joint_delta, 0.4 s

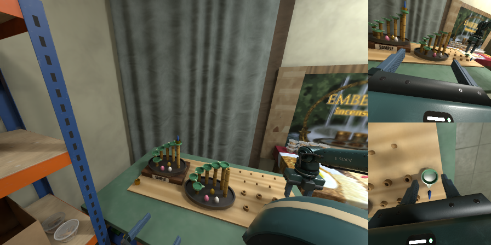R joints 63 122 -94 88 -74 64 -161, 127 -685 64, 1 0 -100, -83 -56 0, 54. L joints 28 22 -73 111 155 7 58, 344 -156 111, 33 -94 7, -94 -34 0, 110. Torso joints 357. Base. Head -38 18. Camera 103 -57 529, 75 -58 -31, -61 -79 0

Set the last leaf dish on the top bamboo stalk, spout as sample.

R501494489497500489500500
